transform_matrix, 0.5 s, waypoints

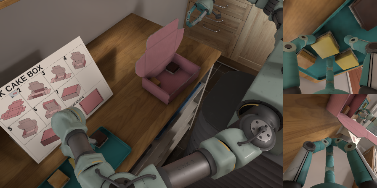R 502 -320 1014, 14 80 -59, 10 58 81, 0, tips 0 -3 146, 2 7 147, -8 4 146. L 473 492 893, 1 7 -100, -20 -98 -7, 71, tips 0 44 146, 38 -22 146, -38 -22 147. Base. Camera 103 619 1686, 37 -50 -78, -79 -61 1
right matrix: -0.985 0.102 0.142 0.502 0.175 0.577 0.798 -0.320 0.000 0.811 -0.586 1.014; gripper: 0.000; thumb: 0.000 -0.003 0.146; index: 0.002 0.007 0.147; middle: -0.008 0.004 0.146
left matrix: 0.980 -0.200 0.014 0.473 -0.200 -0.977 0.067 0.492 0.000 -0.068 -0.998 0.893; gripper: 0.071; thumb: 0.000 0.044 0.146; index: 0.038 -0.022 0.146; middle: -0.038 -0.022 0.147
base: 0.000 0.000 0.000

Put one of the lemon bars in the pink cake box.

right matrix: -0.985 0.102 0.142 0.502 0.175 0.576 0.798 -0.321 -0.001 0.811 -0.585 1.013; gripper: 0.033; thumb: 0.000 0.020 0.130; index: -0.026 -0.015 0.120; middle: 0.022 -0.012 0.122
left matrix: 0.980 -0.200 0.015 0.472 -0.200 -0.977 0.067 0.492 0.001 -0.068 -0.998 0.892; gripper: 0.050; thumb: 0.000 0.033 0.146; index: 0.028 -0.016 0.146; middle: -0.028 -0.016 0.147
base: 0.001 0.000 0.000
